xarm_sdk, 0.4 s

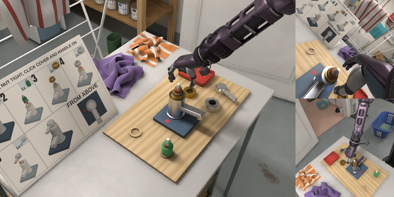R 418 -502 1018, 0 0 -100, 92 -40 0, 55, tips 12 5 105, 20 73 105, 5 73 105, -8 33 55, -18 33 48. Base. Camera 427 248 1683, 9 -70 -71, -99 -15 1
arm.set_servo_cartesian([418.3, -501.9, 1017.7, 180.0, 0.3, 66.5])
arm.set_gripper_position(579)
arm.move_thumb(12.1, 5.3, 104.5)
arm.move_index(20.0, 72.8, 105.4)
arm.move_middle(5.1, 72.8, 105.4)
arm.move_ring(-8.2, 33.4, 55.1)
arm.move_little(-18.3, 33.2, 48.4)
base.move(0.0, 0.0, 0.0)

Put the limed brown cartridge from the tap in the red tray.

arm.set_servo_cartesian([425.8, -481.8, 1015.8, 180.2, -0.2, 64.7])
arm.move_thumb(12.2, 5.4, 104.5)
arm.move_index(20.0, 72.9, 105.4)
arm.move_middle(5.0, 73.5, 105.4)
arm.move_ring(-8.2, 33.4, 54.7)
arm.move_little(-18.1, 33.2, 49.0)
base.move(0.0, 0.2, 0.0)
